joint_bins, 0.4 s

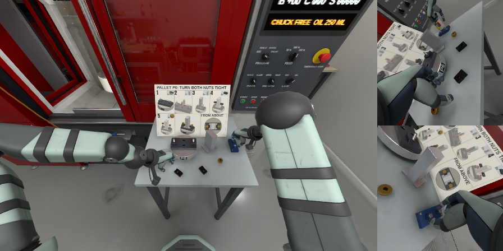R joints 126 -10 -42 100 -59 6 -22, 548 -248 965, 1 0 -100, 87 49 0, 15, tips 13 20 104, 13 58 105, 5 36 62, -9 34 55. L joints 129 39 48 134 34 16 -44, 418 94 966, 0 -1 -100, -77 64 -1, 36, tips 13 -15 104, 18 -63 105, 3 -64 105, -10 -64 102. Torso joints 742. Base. Head 0 43. Camera 137 0 1480, 72 0 -69, 0 -100 0

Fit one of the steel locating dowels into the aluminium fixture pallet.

121 130 130 123 132 131 129 47 128 128 128 128 128 128 128 128 128 128 128 128 128 128 128 128 128 128 128 114 128 128 128 128 128 128 128 128 128 128 128 128 128 128 128 128 128 128
